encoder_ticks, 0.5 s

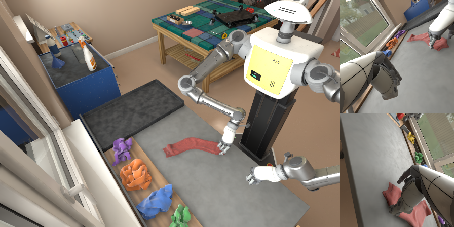R joints 64 20 -92 115 -162 91 -108, 421 33 30, 19 -28 -94, 82 58 0, 48, tips 11 7 134, 16 95 135, 6 47 80, -11 44 71. L joints 51 86 -95 114 -41 -1 113, 501 295 122, 12 -12 -98, -70 69 -17, 0, tips 22 -48 87, 19 -51 134, 7 -47 80, -10 -43 71. Torso joints 780. Base. Camera 1027 449 1061, -37 -59 -72, -81 59 -7
2773,2279,1001,3362,204,3079,819,48,11,7,134,16,95,135,6,47,80,-11,44,71,2633,3029,967,3345,1584,2035,3332,0,22,-48,87,19,-51,134,7,-47,80,-10,-43,71,780,0,0,2048

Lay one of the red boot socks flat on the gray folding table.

2765,2278,990,3348,192,3064,822,48,12,7,134,16,96,135,6,47,80,-11,44,71,2633,3029,967,3345,1584,2035,3332,0,23,-48,87,18,-50,134,7,-47,80,-10,-43,72,780,0,0,2048
